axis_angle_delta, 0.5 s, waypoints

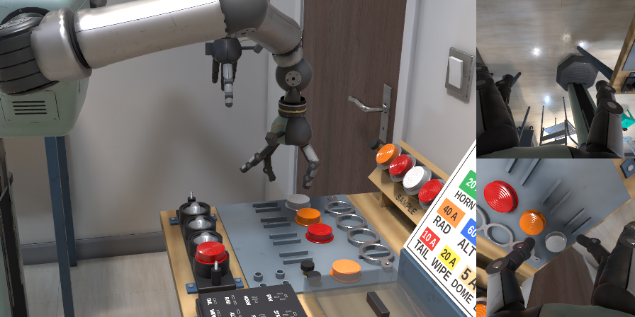R 556 -8 89, -1 0 -100, -82 57 1, 65, tips 0 -42 145, 23 101 131, 0 40 147, -23 100 131. L 447 319 194, 0 0 -100, 0 -100 0, 126, tips 0 76 145, 23 -100 131, 0 -74 147, -23 -100 131. Base. Camera 305 -1280 646, 10 92 -37, 99 -11 1

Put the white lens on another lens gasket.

right position: 3.2 4.1 -3.6; rotation: 0.14 -0.46 0.88 1.2; gripper: 6.6; thumb: 0.0 -0.1 0.0; index: 0.0 0.2 -0.2; middle: 0.0 0.0 0.0; ring: 0.0 0.3 -0.2
left position: 0.0 0.0 0.0; rotation: -1.00 -0.01 0.03 0.1; thumb: 0.0 0.0 0.0; index: 0.0 -0.3 -0.3; ring: 0.0 -0.3 -0.3
base: 0.0 0.0 0.0
